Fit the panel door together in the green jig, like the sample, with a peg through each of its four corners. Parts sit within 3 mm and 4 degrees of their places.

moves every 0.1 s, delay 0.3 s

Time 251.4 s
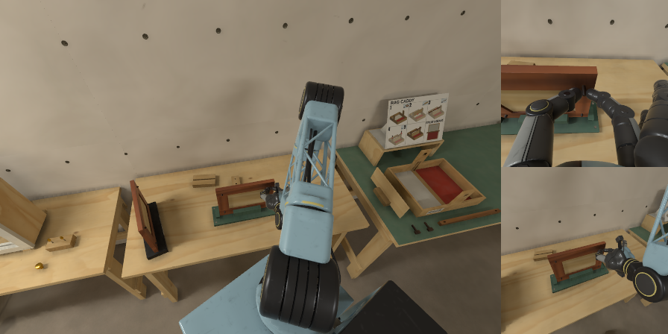C548 R525739428486547587599500516006t500484676i530619662m500513679r470618663e550598403

hold
Rt500498500i500502498m500504499r500504498
Ri500504497r500504496
Ri500505496r500505496
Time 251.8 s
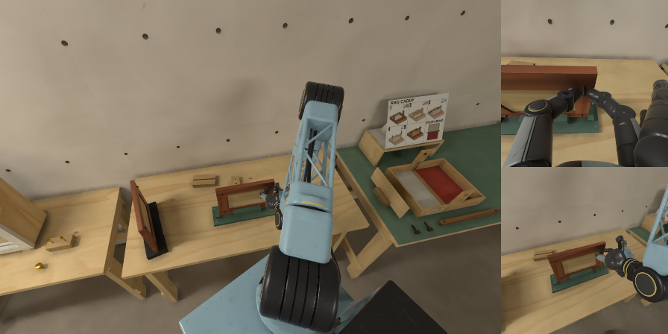C548 R525739428486547587599500516011t500481676i530619662m500515679r470618662e550598403

hold
Rr500503498
hold
R500500499i500500499
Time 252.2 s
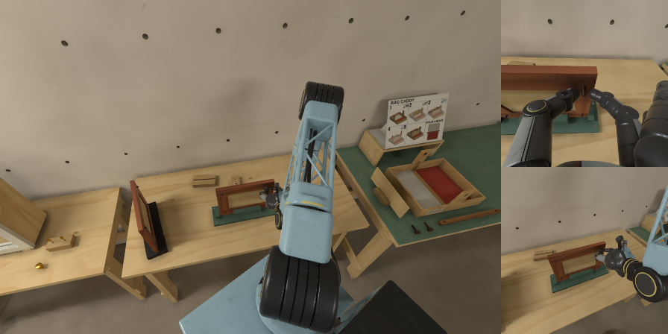C548 R525739428486547587599500516015t500480676i530624658m500518678r470623658e550598403

R501500497r500501499
R502500494i500501499
R503500491i500505496
R504500490i500505496
R507500490i500503497
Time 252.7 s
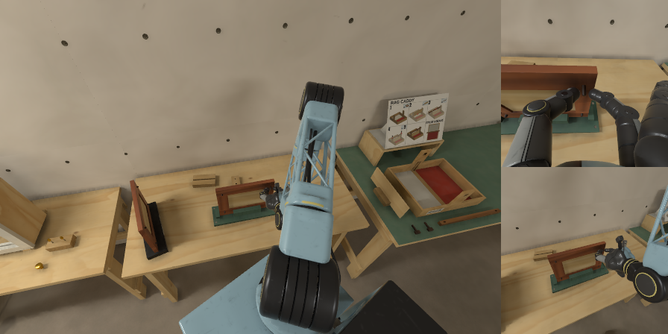C548 R525739427486547587599500516015t500480676i530622660m500518678r470623658e550598403

R510500492
R513500496
R511500499i500503497e504499499
R508500502
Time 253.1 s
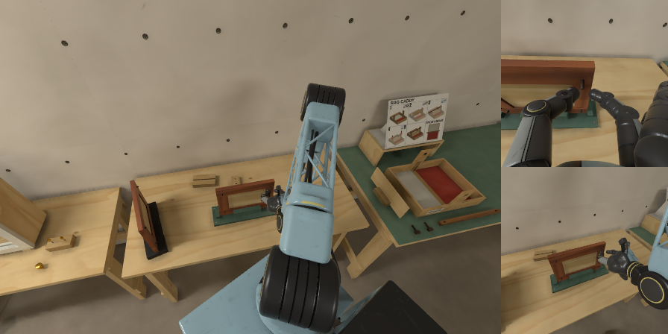C548 R527739423486547587599500516015t500480676i530625657m500518678r470623658e552599403

hold
R502500501
hold
hold
